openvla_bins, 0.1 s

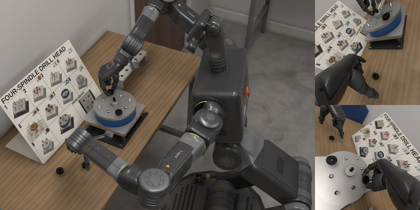R -190 -57 1902, 1 73 68, -96 20 -21, 4, tips 1 33 125, 27 58 125, 7 45 69, -10 42 62, -22 41 56. L -269 185 1736, 1 73 69, 32 65 -69, 72, tips 15 12 123, 15 -106 124, 6 -44 74, -10 -40 66, -21 -39 60. Camera 1391, 0 -73 -68

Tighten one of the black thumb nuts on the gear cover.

128 128 128 128 128 128 0 125 124 128 131 132 129 128 128 128 128 128 128 128 128 128 128 128 128 128 128 128 191 128 128 128 128 128 128 128 128 128 128 128 128 128 128 128
